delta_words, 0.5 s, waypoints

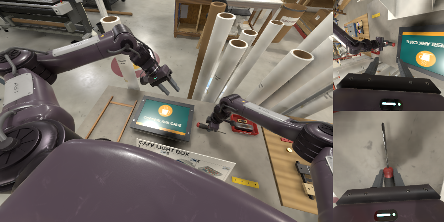R 290 699 307, -1 100 0, -34 0 -94, 27. L 26 405 375, 63 75 -21, -71 66 23, 55. Base. Head 23 57. Camera 1627, 0 84 54, 100 0 0

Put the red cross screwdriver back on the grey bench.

R down 20 near 1 tipaway 0 close 27 L right 0 B500500500
